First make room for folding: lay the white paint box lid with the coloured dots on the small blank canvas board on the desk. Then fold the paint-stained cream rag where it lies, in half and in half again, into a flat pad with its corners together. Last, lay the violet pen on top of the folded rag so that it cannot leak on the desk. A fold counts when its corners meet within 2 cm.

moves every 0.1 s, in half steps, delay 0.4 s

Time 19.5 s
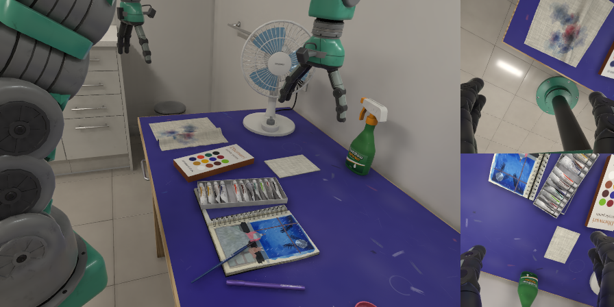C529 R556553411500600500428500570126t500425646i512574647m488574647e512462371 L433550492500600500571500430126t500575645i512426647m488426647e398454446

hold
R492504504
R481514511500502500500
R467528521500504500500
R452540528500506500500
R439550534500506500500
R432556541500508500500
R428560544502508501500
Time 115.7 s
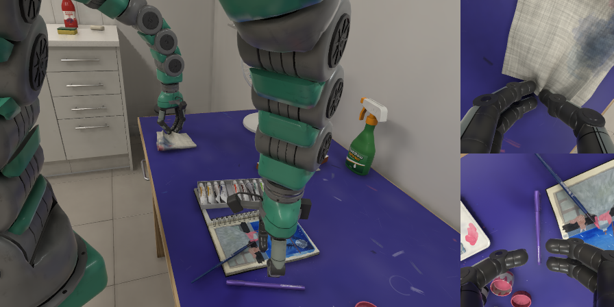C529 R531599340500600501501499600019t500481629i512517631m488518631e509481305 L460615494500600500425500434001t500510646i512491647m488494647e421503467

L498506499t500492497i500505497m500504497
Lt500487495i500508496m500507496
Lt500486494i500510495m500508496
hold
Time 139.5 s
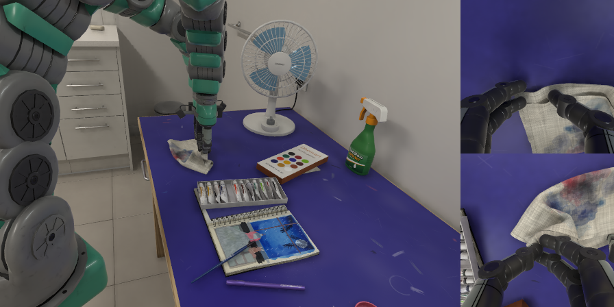C529 R494604443500600500474500597000t500498644i512511645m488502647e491488400 L488615481500600500520500402025t500521645i512479647m488479646e446507453

Lt500495500i500505500m500504500
L500508500t500494500i500505500m500505500
Lt500494500i500505500m500505500
Lt500495500i500506500m500504500
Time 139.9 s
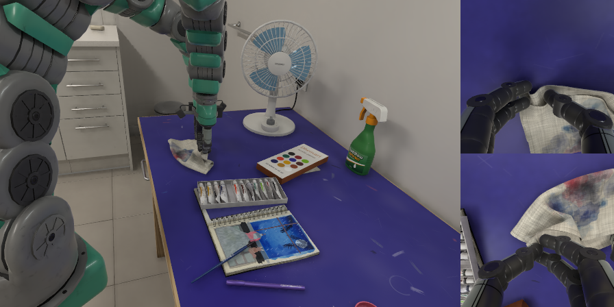C529 R494604443500600500474500597000t500498644i512511645m488502647e491488400 L488615481500600500520500402013t500516646i512487647m488485646e446507453

L498506499t500495500i500506500m500504500
Lt500495500i500506499m500504500
Lt500497500i500506499m500504500
Lt500500499m500505500
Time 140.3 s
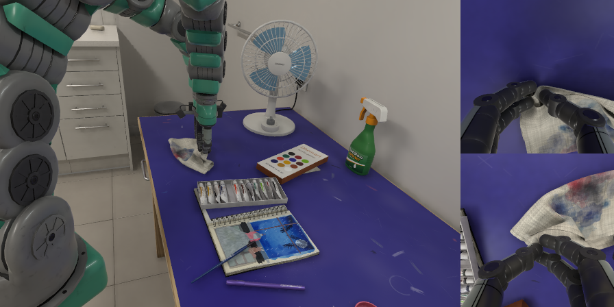C529 R494604443500600500474500597000t500498644i512511645m488502647e491488400 L488615481500600500520500402002t500510645i512492647m488490646e446507453

L499508502t500500499m500505500
Li500503499m500506500
Lt500496498i500504498m500502499
L499506497t500490496i500508496m500505497
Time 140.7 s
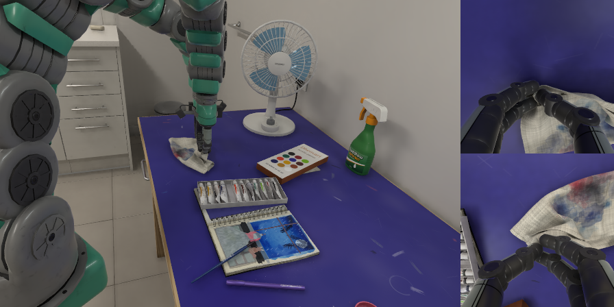C529 R494604443500600500474500597000t500498644i512511645m488502647e491488400 L488615480500600500520500402000t500507646i512494648m488493647e446506453

Lt500485493i500512494m500509495
Lt500484493i500513494m500510495
Li500512494
hold
